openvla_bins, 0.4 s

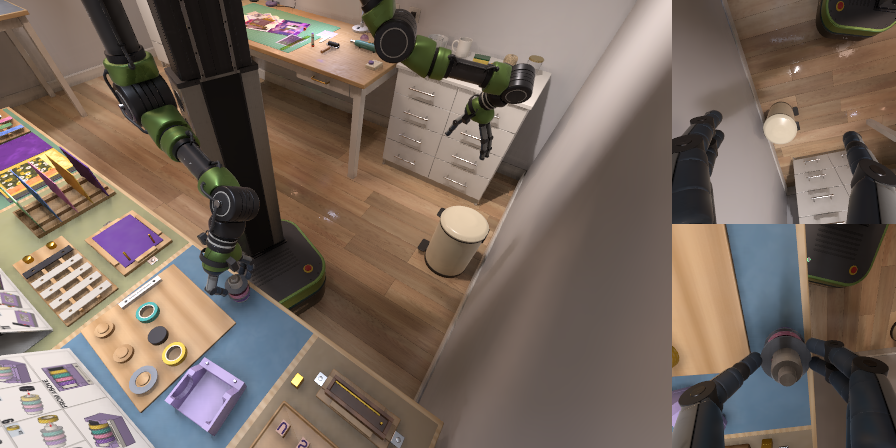R -253 144 775, -1 64 77, 61 -60 51, 48, tips 0 -32 145, 12 32 147, -12 34 147. L 428 -267 1024, -4 65 76, -59 -63 51, 126, tips 0 75 145, 12 -74 147, -12 -74 147. Base. Camera 761, 3 -65 -76

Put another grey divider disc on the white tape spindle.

128 133 133 128 128 128 68 128 128 128 128 128 128 128 128 128 128 128 128 128 128 128 255 128 128 128 128 128 128 128 128 128 128 128 128
